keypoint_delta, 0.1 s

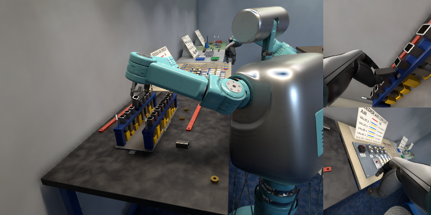R 408 280 1304, 0 100 -1, -25 1 97, 28, tips 15 17 124, 15 76 126, 6 44 74. L -151 340 937, -41 87 -27, 90 34 -25, 9, tips 15 -31 124, 15 -64 125, 6 -45 63. Base. Camera 502, -3 39 92, 100 8 0

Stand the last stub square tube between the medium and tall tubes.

R500500500499500504501500496t500500500i500500500m500500500 L500500500492497502508503498t502470488i506530487m500500500 B500500500
